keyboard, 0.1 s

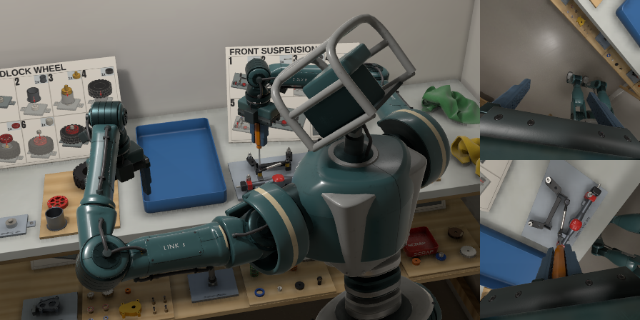R 18 1056 1581, 0 100 -1, 79 -1 -61, 20. L -283 905 1138, 0 100 0, 79 0 62, 110. Base. Camera 1213, -2 58 81, 100 3 0

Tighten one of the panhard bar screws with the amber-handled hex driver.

R> d1 s1 e12 x5
